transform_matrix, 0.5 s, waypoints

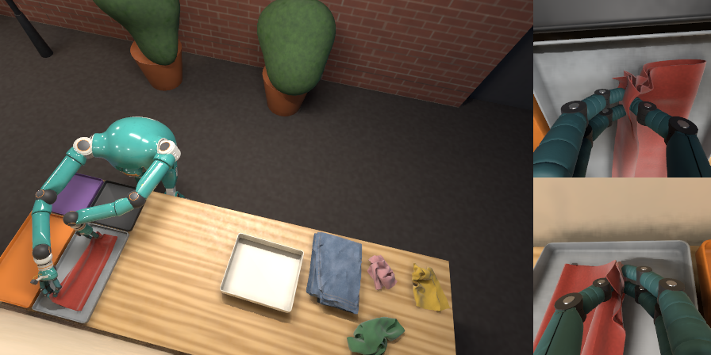R 844 -246 867, 73 11 -68, -2 -98 -18, 0, tips 0 -11 147, 12 7 148, -12 5 148. L 538 -151 857, 6 -1 -100, 30 95 1, 0, tips 0 15 145, 12 -4 146, -12 -1 146. Base. Camera 1011 742 2483, -48 3 -87, -3 100 5
right matrix: 0.686 -0.017 0.727 0.844 -0.141 -0.984 0.111 -0.246 0.714 -0.179 -0.677 0.867; gripper: 0.000; thumb: 0.000 -0.011 0.147; index: 0.012 0.007 0.148; middle: -0.012 0.005 0.148
left matrix: -0.951 0.304 0.063 0.538 0.304 0.953 -0.008 -0.151 -0.062 0.012 -0.998 0.857; gripper: 0.000; thumb: 0.000 0.015 0.145; index: 0.012 -0.004 0.146; middle: -0.012 -0.001 0.146
base: 0.000 0.000 0.000

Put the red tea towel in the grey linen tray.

right matrix: 0.725 -0.024 0.689 0.840 -0.148 -0.981 0.122 -0.264 0.673 -0.190 -0.715 0.844; thumb: 0.000 0.008 0.137; index: 0.012 -0.007 0.141; middle: -0.012 -0.009 0.140
left matrix: -0.963 0.270 0.011 0.539 0.270 0.963 -0.001 -0.152 -0.010 0.002 -1.000 0.837; thumb: 0.000 -0.009 0.132; index: 0.012 0.015 0.135; middle: -0.012 0.018 0.135
